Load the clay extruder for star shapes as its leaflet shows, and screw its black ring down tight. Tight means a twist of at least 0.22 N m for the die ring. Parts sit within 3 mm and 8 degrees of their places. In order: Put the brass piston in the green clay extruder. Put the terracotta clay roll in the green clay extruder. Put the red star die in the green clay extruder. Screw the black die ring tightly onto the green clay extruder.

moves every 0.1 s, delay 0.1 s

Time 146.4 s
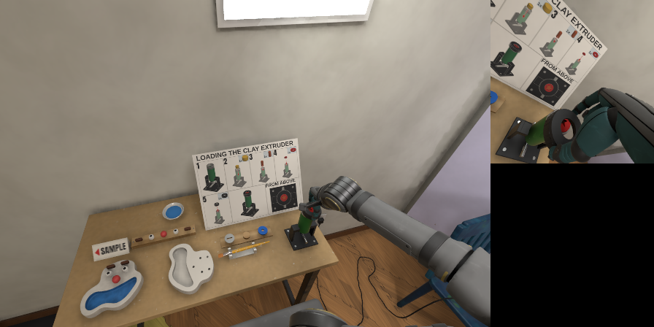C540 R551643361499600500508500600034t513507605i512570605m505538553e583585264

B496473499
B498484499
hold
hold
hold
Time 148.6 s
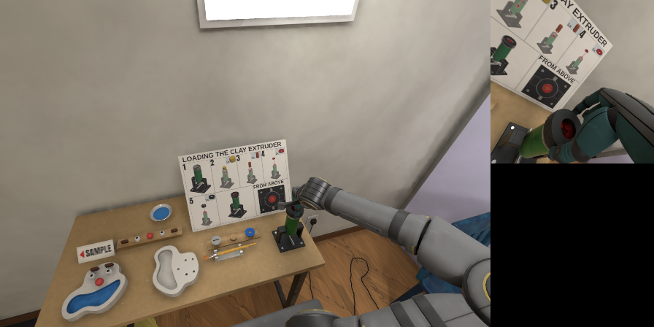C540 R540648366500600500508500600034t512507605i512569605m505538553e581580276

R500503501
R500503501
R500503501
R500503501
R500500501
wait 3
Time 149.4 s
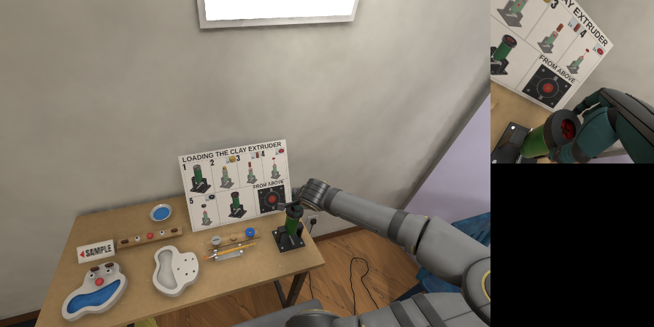C540 R540649366500600500508500600034t512506604i512569605m505538553e581580276

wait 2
R500500501500521500500
R501501500500542500500
R501501500500560500500e461467537
R501500500500568500500
R501500500500571499500e456481552
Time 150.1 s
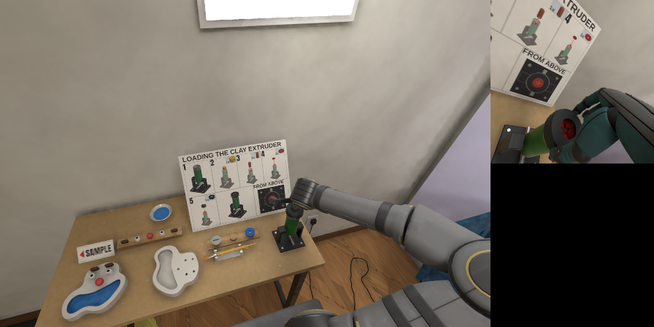C540 R540649366499600499554501584034t511507604i513569605m505538553e572572285

R500500500500573499500
R500500500500573499500e464503555
R500500500500573499500t503518499
R500500499500573499500e477520550
R499501499499573499500e473517543
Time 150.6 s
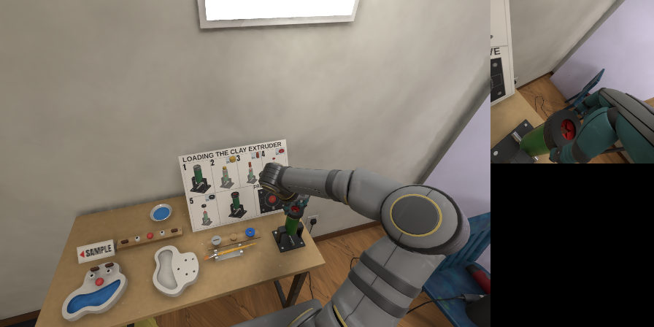C540 R540649366499600501600501505034t511506605i512569605m505538553e559572304

R499501499498573499500e466511536
R499501499498572499500e460505529
R498501500499572499500e460503523
R498501500500571499500e461503519
R498501500500565500500e456500514
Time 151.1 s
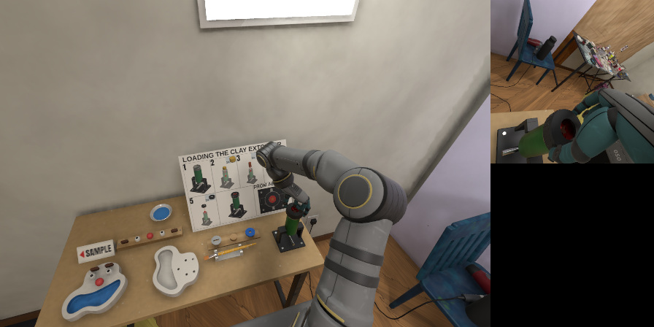C540 R540649365500600499570500428034t512506605i513568605m505538553e546575315

R499501501500558500500e449500511
R499501501500552500500e444502510
R499501501500549500500e442508511
R499501502501548500500i501486498e442516513
R499501502501546500500e444525514
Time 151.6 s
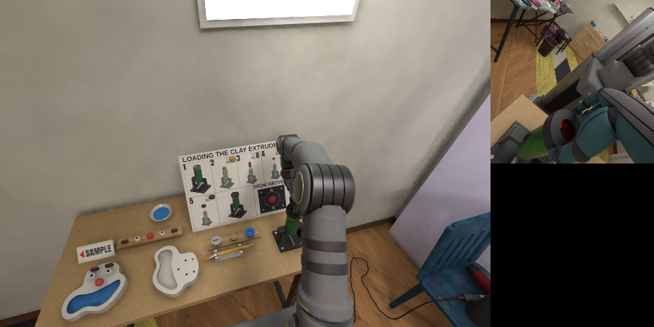C540 R540649365500600498503498400035t512504605i513567605m505538553e526576320

R499500503502535499500e456523511
hold
R500500503
R500500502t502520498
R500500501500501501500
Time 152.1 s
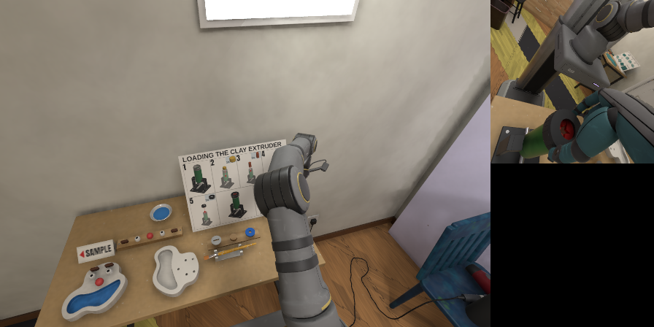C540 R539649365501600500467500406034t513506605i513569605m505538553e515581322

hold
hold
Rt501514499i501487499
R500500501500497500500t500505500i500495500
R500500501500488500500t500499500i500501500
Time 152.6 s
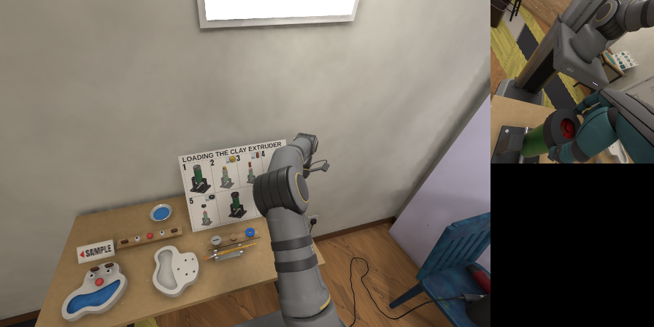C540 R539649365500600500467500406035t513506605i513570606m505538553e515581322

R500501500500475500500t500499500i500501500
R500501500500457500500t500498500i500501500
R501500500500441500500t499498500i500501500
R501500500500430500500t499495500i500505500m500500501
R501499501500425500500t500493500i501510500m500499504
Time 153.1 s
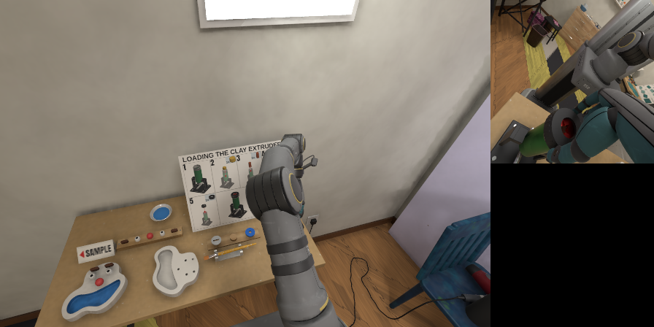C540 R540649365500600500519500402040t513503605i512574605m505538553e510579319

R501499500500422499500t500495500i500508500m500499506
R501499501500421499500m500499506
R501499501500421499500m500500505
R500499501500421499500
R500500501500421500500i500499500
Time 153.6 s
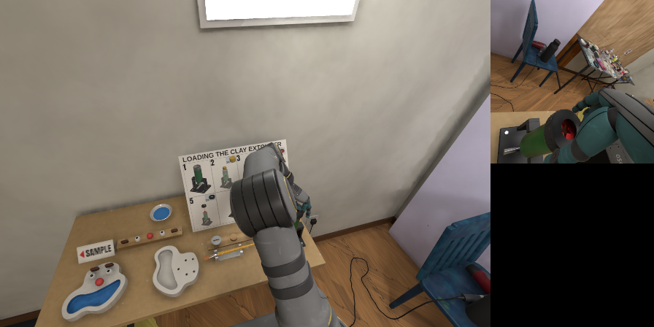C540 R540649366500600500597500474049t513498605i512582605m505537561e506567303

R499500501500421500500m500500501
R499501501500421500500
R498501500500422500500
R497501500500425500500
R497501499500429501500
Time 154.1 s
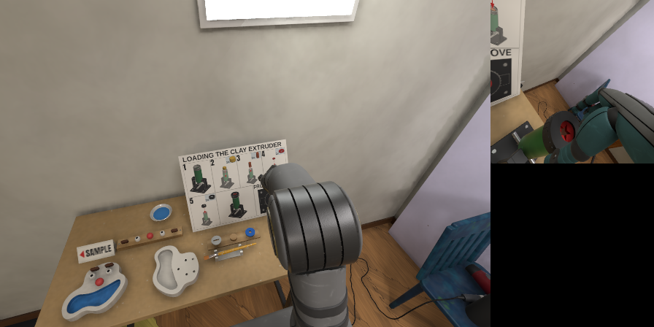C540 R540649366500600499573500569048t513498605i512581605m505536562e520555285

R498501499500441501500
R499500499500456501500
R500499500501469500500
R501499501501476500500
R501500501501479500500
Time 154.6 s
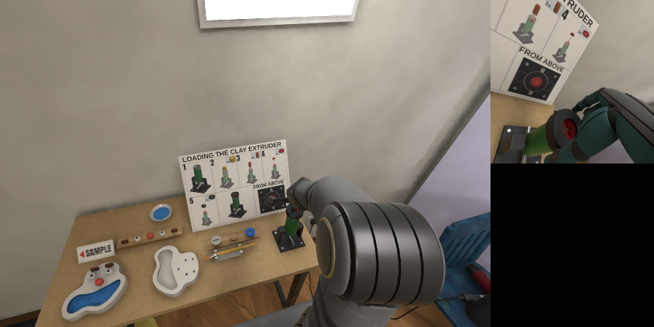C540 R539649366500600499530501596048t513498605i512581605m505536562e529554279

R501500501500481500500
R501499501500481500500
R501499501500481500500
R500499501500477500500
R500499501501471500500
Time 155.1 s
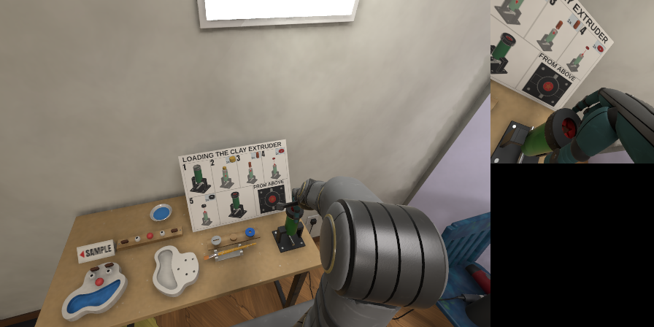C540 R540649366500600498505502600048t513498605i512581605m505536562e529554280

R499499502501465500500
R499498503502461501500
R499498503502453501500
R499499502501442501500
R500499501501432500500e491519555
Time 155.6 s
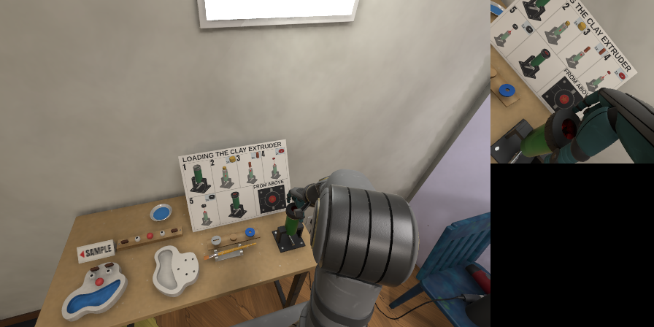C540 R539649366500600499454501589048t513498605i512581605m505536562e527556288

R500500501501425500500
R500500500500423501500
R500501499499422501500
R500501498499436501500
R501501498499458501500
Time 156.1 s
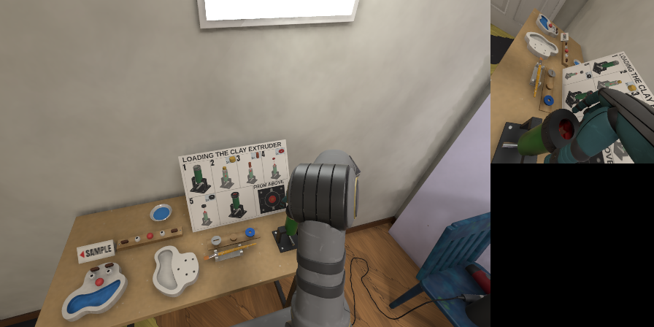C540 R539649366501600500401501511048t513498605i512581605m505536562e527566309

hold
hold
hold
hold
hold
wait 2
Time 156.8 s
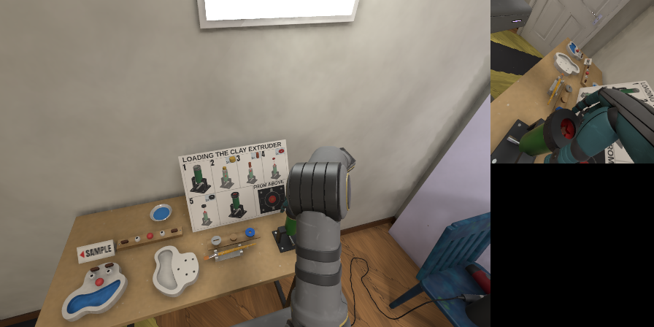C540 R539649366500600500400500494048t513498605i512581605m505536562e527568312

R500499500
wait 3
Rt500502500i500497500
Rt500504500i500496500
Ri500496500
Rt500503500i500496500
Rt500503500i500496500
Rt500503500i500496500
Rt500503500i500496500
Rt500503500i500496500
Rt500503500i500496500
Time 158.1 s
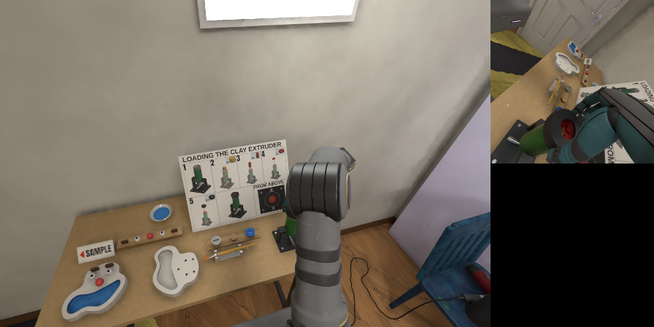C540 R539649366500600500400500494036t513505605i513570606m505536562e527568312

Rt500499500i500499500
Rt500505500i501494500m500500499
Rt500512500i501487499m500500497
R500500500500505500500t501516499i502484498
R500500500500523500500i501485498m500500497e496492488
R501500501500544500500t501517498i501483497m500500497
R501500501500561500500
R501500501500569500500i501484498m500500497
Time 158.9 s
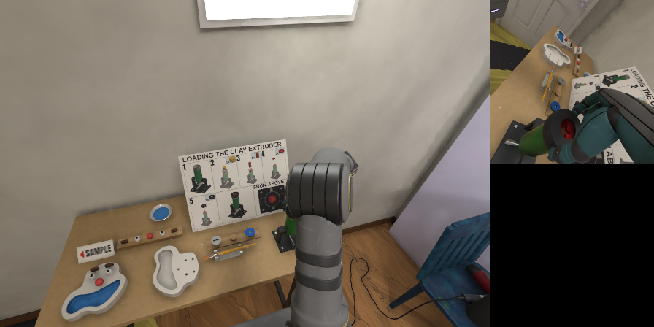C540 R539649366501600500404501527033t513506605i513568605m505537557e526564306

R501500500500572500500
R501500500500572501500
R501500499500570501500m500500498
R501500499500567500500
R501500499500555500500
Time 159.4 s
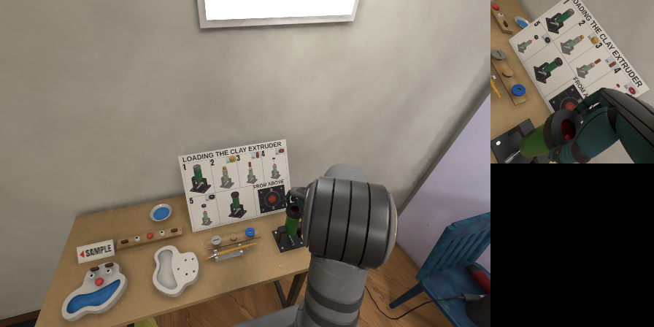C540 R540649366500600499464501593033t512507604i513569605m505537554e527555286

R501500500501541499500t503516499m500501499
R501500500501529499500
R500500501501522499500
R500500501500519499500
R500500501500519500500
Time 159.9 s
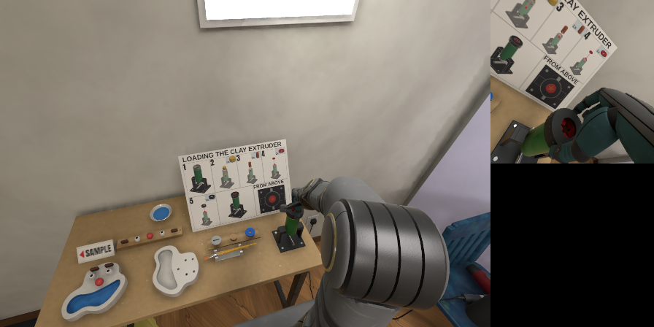C540 R540649366500600499508501600033t513508605i513570605m505538553e530554279

R499500501500518500500
R500500501500520500500
R500500501500524499500
R501500501500530498500
R501499501500535498500
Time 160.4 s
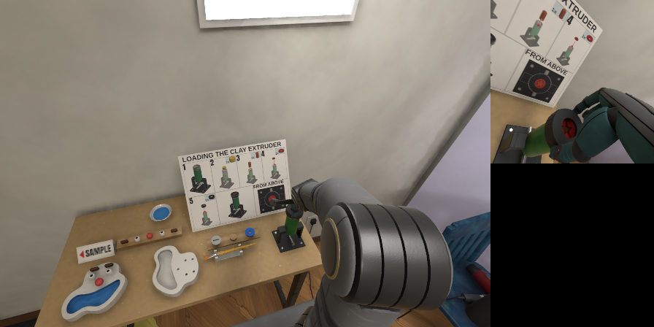C540 R539649366498600499539501592033t512509605i512571605m505538553e529554279

R501499501500540498500
R501499501500550498500
R501499501500560498500
R501499501499568498500t502514499i501480497e452516536
R501500500499572498500
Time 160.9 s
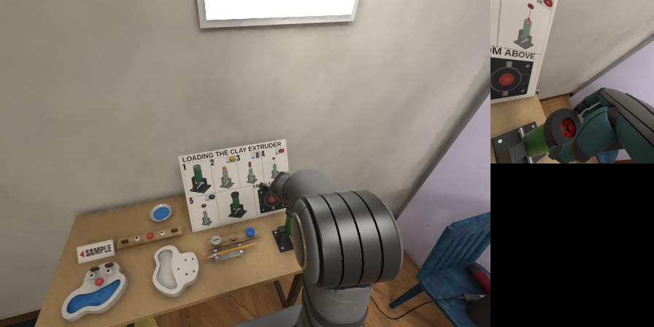C540 R540649366499600500585501552033t513507605i512569605m505538553e519556286

R500500500499573499500
R499500499499573499500t501517498i502484498
R499500499499573499500
R498500500499573500500
R498500500499574500500
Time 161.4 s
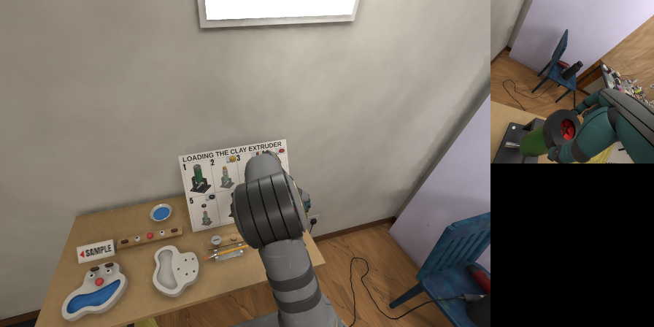C540 R540649365500600501592500460034t513506605i512569605m505538553e505567303

R499500500499567500500
R499500500498548500500
hold
hold
hold
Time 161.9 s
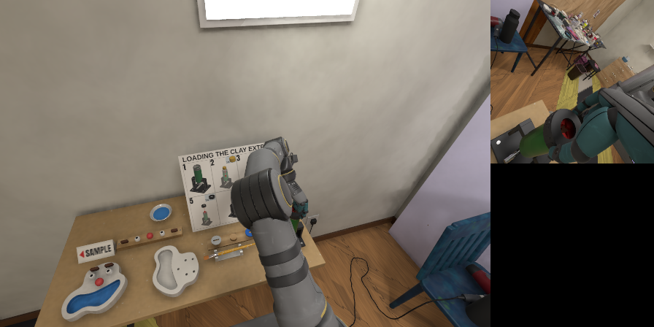C540 R540649365501600500553500415033t513507604i512569605m505538553e506576314

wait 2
Rt500510500i501489499
R500499501500497500500t500502500i500497500
R500499501500488500500t500499500i500501500
R500500501500476500500t500499500i500501500
R501500500500458500500t500498500i500501500
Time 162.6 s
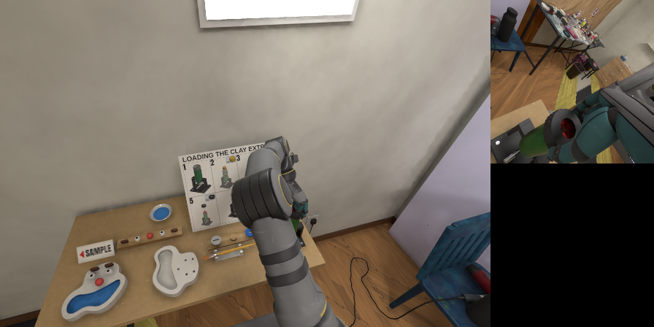C540 R540649365500600500560500420036t514505605i512571605m505538553e505575313

R501499500500442500500t500497500i500502500
R501499501500430500500t500494500i501507500m500499502
R500499501500425500500t499492500i500510500m500500505
R500500501500423500500t499495500i500507500m500500505
R499500501500423500500m500500505
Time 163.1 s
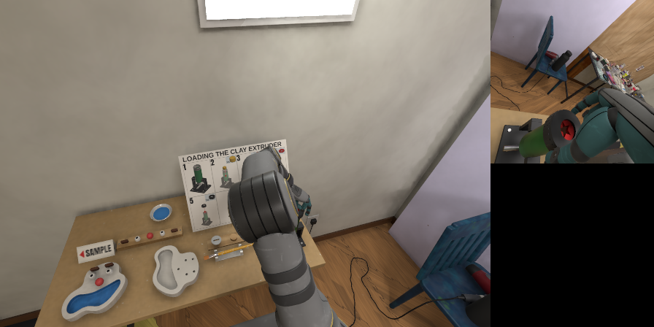C540 R541649366500600500600500491049t513497605i512581605m505537557e507563298

R499501501500422500500m500500504
R498501500500423500500m500500504
R498501500500428500500
R497501499500434501500
R498501499500444501500
